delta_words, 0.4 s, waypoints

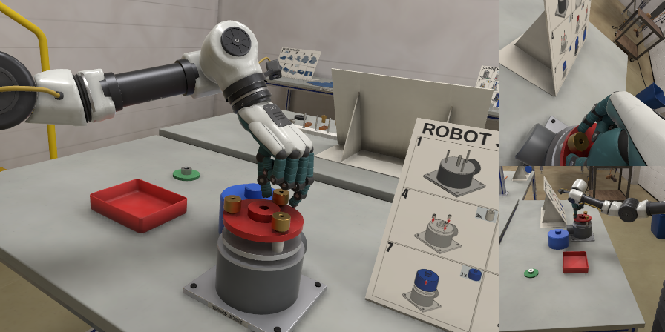R 66 237 557, -1 100 1, 82 1 -57, 18, tips 15 24 125, 15 70 125, 6 43 74, -10 40 66, -22 39 59. Base. Camera 387, 3 33 94, 100 -8 0

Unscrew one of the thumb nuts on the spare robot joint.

R left 1 away 1 tipaway 0 close 8t500506500i499496500m500500500r500500500l500500500 B500500500
